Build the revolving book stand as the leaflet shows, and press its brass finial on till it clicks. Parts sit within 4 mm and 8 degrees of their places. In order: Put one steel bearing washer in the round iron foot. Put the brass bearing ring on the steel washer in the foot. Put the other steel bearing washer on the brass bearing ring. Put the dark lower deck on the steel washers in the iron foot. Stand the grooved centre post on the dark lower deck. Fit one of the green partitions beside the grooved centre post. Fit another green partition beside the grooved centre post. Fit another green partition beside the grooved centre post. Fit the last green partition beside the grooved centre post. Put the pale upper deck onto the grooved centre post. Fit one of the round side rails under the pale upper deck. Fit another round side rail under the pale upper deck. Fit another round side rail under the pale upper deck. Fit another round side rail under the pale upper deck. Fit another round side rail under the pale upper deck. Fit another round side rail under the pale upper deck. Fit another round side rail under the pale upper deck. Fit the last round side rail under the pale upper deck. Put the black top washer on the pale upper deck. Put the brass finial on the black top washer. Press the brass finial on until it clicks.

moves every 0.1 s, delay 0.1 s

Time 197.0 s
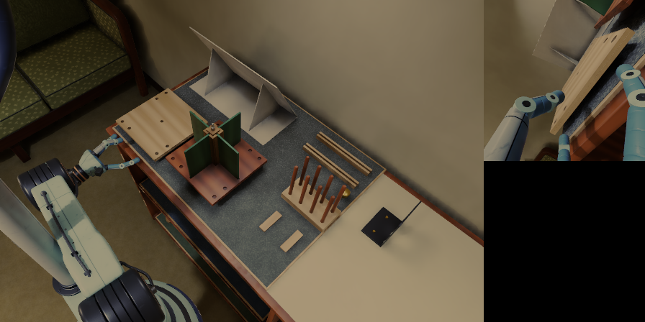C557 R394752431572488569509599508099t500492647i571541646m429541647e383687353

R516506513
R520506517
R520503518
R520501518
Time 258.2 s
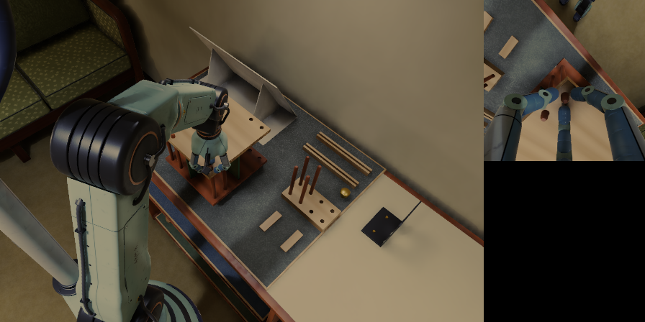C557 R478706378496600499415498553021t500482647i516509646m483510647e457593312

Rm501500500
hold
hold
R507488499t500497500i503502501m498501500
R518478499
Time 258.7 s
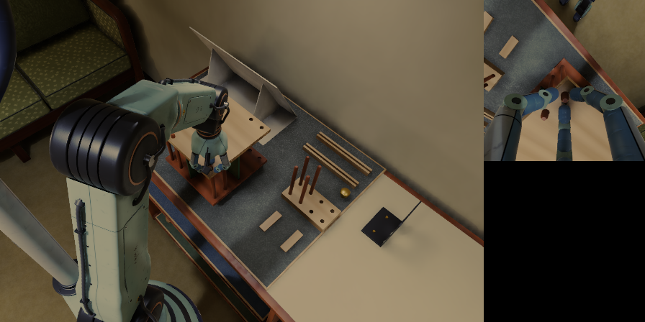C557 R478705378496600498415498553019t500482647i515509646m485509647e457592312

R534482499
R547493499i501501500
R553503499
R553510499
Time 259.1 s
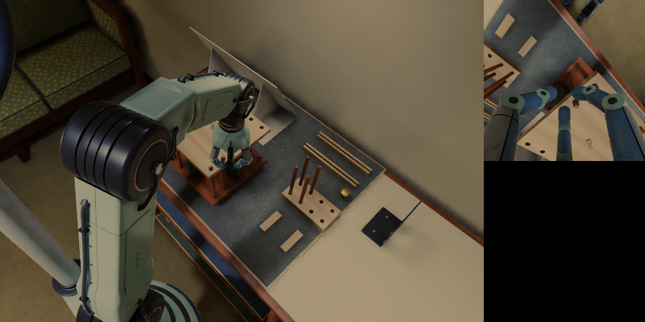C557 R494699378496600499415497553025t500479647i518510647m483510647e460593311

R553514500
R553514500
R554514500500499498500
R553514499501499497500
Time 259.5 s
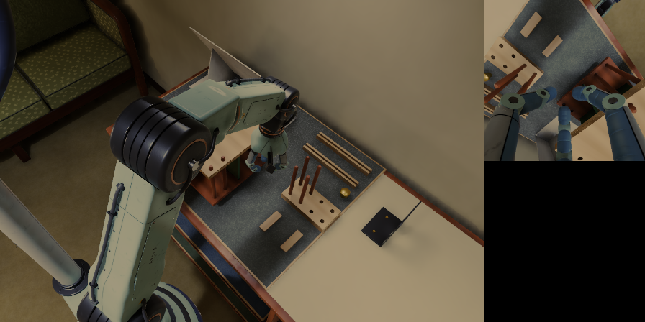C557 R520705378496600499415497553025t500479647i518511647m483510647e475600319

R553515499501500497500
R551514500501501497500
R542511500
R531508500500500498500
